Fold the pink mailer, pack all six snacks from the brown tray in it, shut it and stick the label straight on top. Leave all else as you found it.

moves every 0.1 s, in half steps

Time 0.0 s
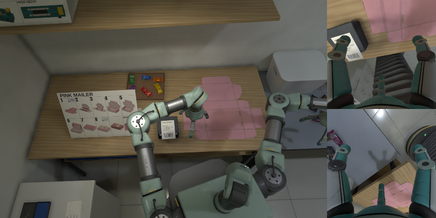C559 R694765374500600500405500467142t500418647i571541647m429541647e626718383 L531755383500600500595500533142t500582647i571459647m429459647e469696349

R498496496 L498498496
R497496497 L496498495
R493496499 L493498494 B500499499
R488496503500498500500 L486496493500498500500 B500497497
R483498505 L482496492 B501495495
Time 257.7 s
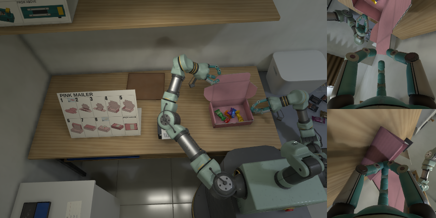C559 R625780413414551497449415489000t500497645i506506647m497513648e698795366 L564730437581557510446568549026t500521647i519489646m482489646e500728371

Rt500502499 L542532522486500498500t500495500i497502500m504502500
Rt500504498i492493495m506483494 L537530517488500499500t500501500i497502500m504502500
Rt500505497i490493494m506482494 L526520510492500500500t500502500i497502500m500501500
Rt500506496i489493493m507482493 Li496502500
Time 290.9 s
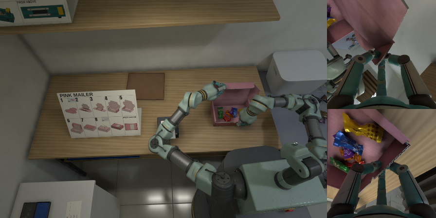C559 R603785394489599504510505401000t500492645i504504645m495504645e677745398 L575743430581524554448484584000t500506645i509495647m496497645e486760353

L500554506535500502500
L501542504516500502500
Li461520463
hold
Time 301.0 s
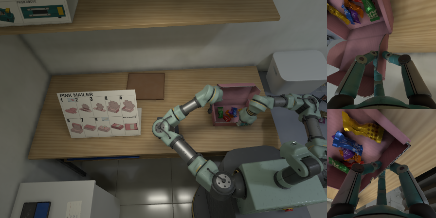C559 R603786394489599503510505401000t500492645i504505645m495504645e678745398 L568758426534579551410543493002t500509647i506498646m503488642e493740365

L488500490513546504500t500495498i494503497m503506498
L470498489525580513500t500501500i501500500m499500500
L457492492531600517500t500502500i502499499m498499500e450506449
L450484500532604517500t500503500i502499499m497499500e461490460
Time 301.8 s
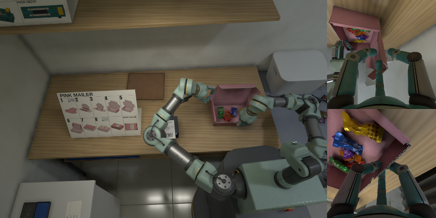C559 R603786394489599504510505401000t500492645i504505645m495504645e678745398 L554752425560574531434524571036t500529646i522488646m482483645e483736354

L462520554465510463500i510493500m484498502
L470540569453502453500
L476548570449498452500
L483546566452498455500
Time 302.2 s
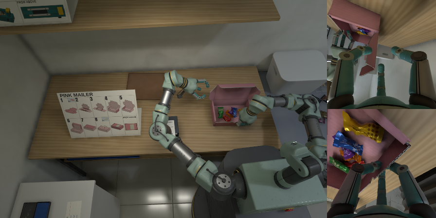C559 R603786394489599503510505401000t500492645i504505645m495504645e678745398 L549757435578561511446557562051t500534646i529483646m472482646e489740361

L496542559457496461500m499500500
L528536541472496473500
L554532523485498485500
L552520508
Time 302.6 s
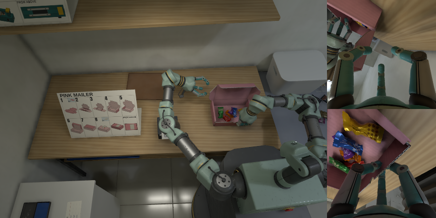C559 R603786394489599503510505401000t500492645i504505645m495504645e677745398 L553764442587550503456574551051t500534646i529483646m471482646e500743370

L532510503
hold
L504500499
hold
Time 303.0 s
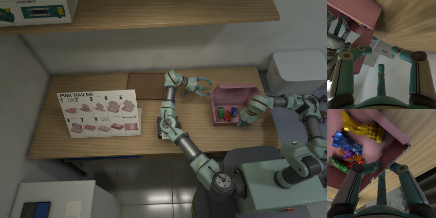C559 R603786394489599503510505401000t500492645i504505645m495504645e677745398 L556764442587550503456574551051t500534646i529483646m471482646e501744371

hold
hold
hold
L501498496
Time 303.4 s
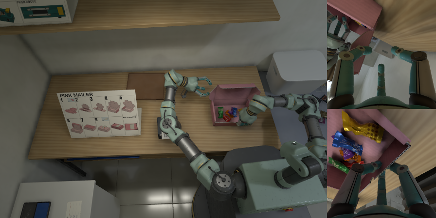C559 R603786394489599503510505401000t500492645i504505645m495504645e677745398 L556764442587550503456574551051t500534646i529483646m471482646e501744371

hold
hold
hold
hold
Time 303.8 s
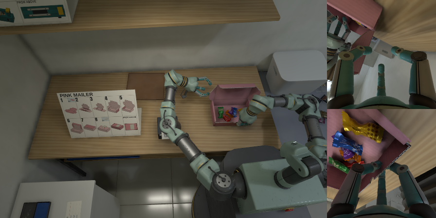C559 R603786394489599503510505401000t500492645i504505645m495504645e677745398 L556764442587550503456574551051t500534646i529483646m471482646e501745371

hold
hold
L514492481508500500500
L527488464514500502500
L537486450514500502500
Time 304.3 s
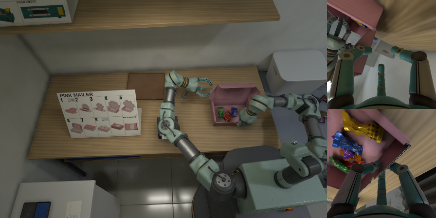C559 R603786394489599503510505401000t500492645i504505645m495504645e677745398 L557764440587550505456572554051t500534646i529483646m471482646e498746368

L543490452508500500500
L548494464
L554498478502502499500i501499501
L562496495510510501500
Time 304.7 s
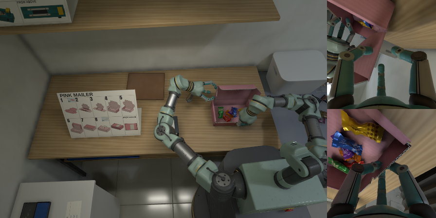C559 R603786394489599503510505401000t500492645i504505645m495504645e678745398 L564763434586550507455570556050t500534646i528486645m471482646e494750364

L565494506520520502500i502496502
L561494513531530502500i503495502
L550492516535532500500i501495501
L539494517537534500500
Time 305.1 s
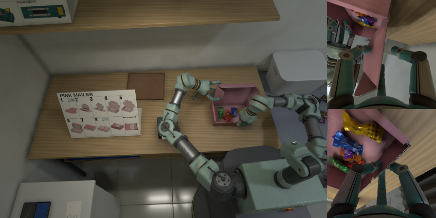C559 R603786394489599503510505401000t500492645i504505645m495504645e678745398 L573762435587550502464560571053t500534646i532482647m471483646e500749369

L532494517540532499500
L526494518540532499500i498499500
L520494516540530497500m500500501
L514494510530520498500i497502499
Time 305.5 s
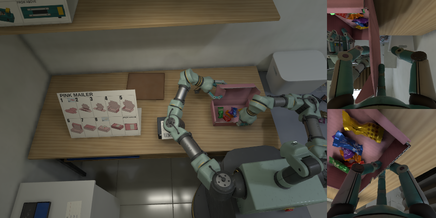C559 R603786394489599503510505401000t500492645i504505645m495504645e677745398 L577761438587550496479543588054t500534646i532479647m471483646e507747374

L509498505515508500500
L497500495489490501500i496504499m500499500
L485502485468474501500i496505499
L475502478454462502500
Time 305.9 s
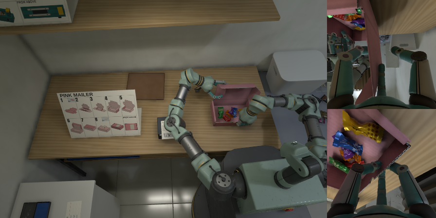C559 R603786394489599503510505401000t500492645i504505645m495504645e677745398 L577761438587550497478543588053t500534646i531481647m470483647e506747373

L467502476450458500500i496504499
L456502473450456500500i497504499
L444504472454460500500
L436504476467472499500
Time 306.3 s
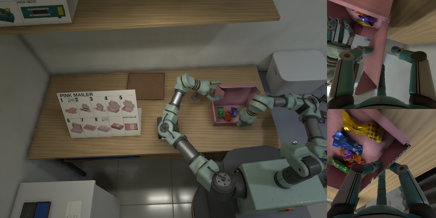C559 R603786394489599503510505401000t500492645i504505645m495504645e677745398 L571762434586550504459565564051t500534646i528484646m470483647e497750367

L430500484
L420500490i501499500m501500499
L413498490i502498501
L434498492500500500500
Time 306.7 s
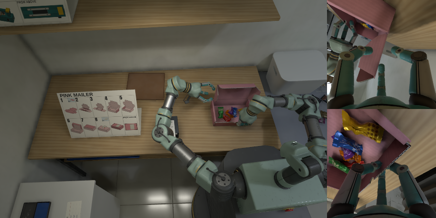C559 R603786394489599503510505401000t500492645i504505645m495504645e678745398 L557762431586550506456570556050t500534646i528484646m471483646e491749361

L464496494
L491498495500500500500
hold
hold
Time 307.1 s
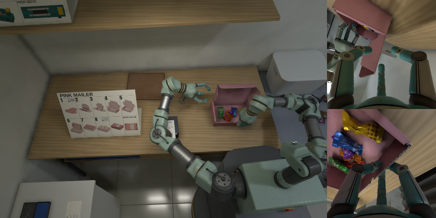C559 R603786394489599503510505401000t500492645i504505645m495504645e678745398 L553762431587550506456570556051t500534646i529483647m471483646e489748359

hold
hold
R502506501t500514492i482488487m519489487 L503508453477488506500t500492500i492504500m506504501
R501490502t500501500i499500500m501500500 L504516414457476513500t500488500i489506500m509506501
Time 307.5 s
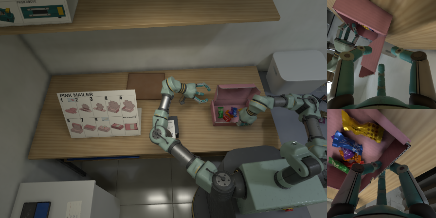C559 R603785394489599503510504401000t500492645i504505645m495504645e677745398 L553763430586550506455571554048t500532646i528484647m472484646e488748359

R506448502t500499500i501501500m499500500e499472504 L504516412457476511500t500488500i489506500m510506500
R518404501497504503500t500497499i502500499m498500499 L503506445475486507500t500495500i498501499m505503499
R557392506489518518500t500497499i503501499m498501499 Lt500492497i489507495m512506495
R600410514476534533500t500492500i508503500m493504500 L508500488495498503500t500497500i497502500m503502500
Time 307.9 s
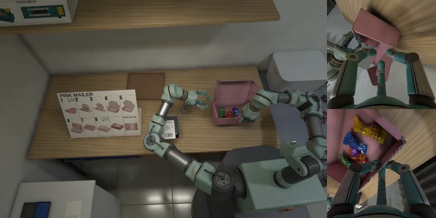C559 R606774395487599501507502400006t500488645i507506645m492506646e680739399 L552765419583556505446577535025t500520646i518489646m482490646e482749351

R634438519469548545500t500481501i516508501m485508501 L524520465477488506500t500497501m502501501
R649452523465554550500t500479501i520510501m480511500 L544542440457476513500t500495498i494503497m506504497
R643464538465556550500t500486501i516508501m484508500 L555554437448470514500t500482491i478513486m522513486
R629472559463556550500e622572408 L555550451454472514500t500497499i496502499m504502499
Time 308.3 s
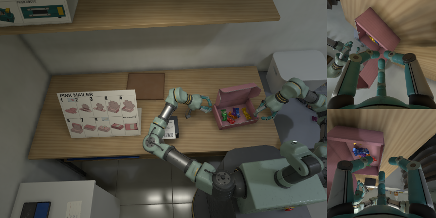C559 R628765399459591491481482404046t500467646i525516646m474516646e708748386 L558771412579561503439578515003t500511643i508496642m492496641e480750348

R601484593466552548500 L541534474471482508500t500495499i494504498m506503498
R576496621466550547500 Lt500508504i509494505m491494505
R555504638469550545500 Li508495504m492495504
R541506642469550545500 Lt500507503
